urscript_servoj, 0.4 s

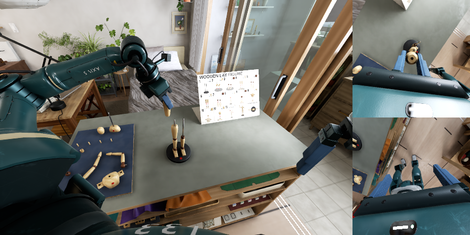R joints 95 37 -60 121 -69 115 -90, 327 -133 363, 0 0 -100, 0 -100 0, 110. L joints 87 75 -71 119 -92 81 21, 453 297 298, 40 -17 -90, -40 -91 -1, 28. Torso joints 492. Base. Head 31 38. Camera 103 45 571, 67 41 -62, 52 -86 0
servoj([1.6513, 0.6458, -1.0553, 2.1113, -1.1993, 2.0081, -1.5749]) # right
rq_move(0) # right
servoj([1.5163, 1.3013, -1.2361, 2.0732, -1.6092, 1.4085, 0.3606]) # left
rq_move(190) # left
set_torso([0.492])
set_base([0.000, 0.000, 0.0000])
set_head([0.5446, 0.6709])

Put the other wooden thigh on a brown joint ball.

servoj([1.6536, 0.6443, -1.0527, 2.1092, -1.1957, 2.0102, -1.5735]) # right
servoj([1.5518, 1.1515, -1.3072, 2.0259, -1.6392, 1.3775, 0.3805]) # left
rq_move(203) # left
set_torso([0.490])
